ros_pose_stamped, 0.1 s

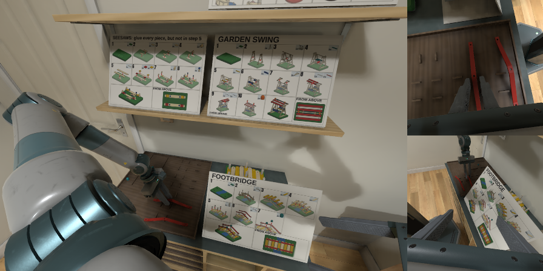R 393 -60 344, -1 71 -71, 100 1 0, 113. L 299 466 41, 17 -28 -94, -86 -51 0, 25. Base. Head 42 36. Camera 119 60 742, 60 54 -59, 67 -74 0
right_pose: {position: {x: 0.3926, y: -0.0600, z: 0.3437}, orientation: {x: -0.651, y: -0.656, z: -0.268, w: 0.272}}
right_gripper: {position: 0.1126}
left_pose: {position: {x: 0.2985, y: 0.4657, z: 0.0413}, orientation: {x: 0.855, y: -0.490, z: 0.146, w: 0.081}}
left_gripper: {position: 0.0246}
base: {forward: 0.0000, left: 0.0000, turn_left: 0.000}
head: {pan: 0.732, tilt: 0.629}

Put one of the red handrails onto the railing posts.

right_pose: {position: {x: 0.3925, y: -0.0600, z: 0.3438}, orientation: {x: -0.651, y: -0.656, z: -0.268, w: 0.273}}
left_pose: {position: {x: 0.2981, y: 0.4667, z: 0.0412}, orientation: {x: 0.855, y: -0.490, z: 0.146, w: 0.081}}
left_gripper: {position: 0.0216}
base: {forward: 0.0001, left: -0.0001, turn_left: 0.000}
